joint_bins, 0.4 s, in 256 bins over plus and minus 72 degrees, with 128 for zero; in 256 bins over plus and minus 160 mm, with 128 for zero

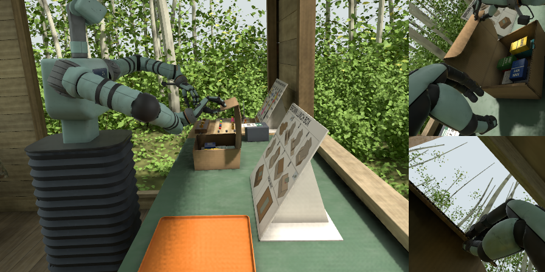R joints 68 36 -89 100 -10 -113 147, 569 -65 233, 97 -2 -24, 24 0 97, 1, tips 14 33 104, 18 46 106, 4 48 106. L joints 52 93 -55 125 98 -34 11, 433 242 212, 15 -15 -98, -69 69 -21, 32, tips 13 -17 105, 17 -62 106, 4 -62 105. Torso joints 312. Base. Camera 505 -1352 434, -1 97 -24, 100 0 -6

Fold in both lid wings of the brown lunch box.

132 133 135 140 141 131 117 0 126 106 139 130 144 135 127 139 133 129 123 128 122 130 129 136 81 128 127 128 128 130 128 128 129 127 128 128 128 128
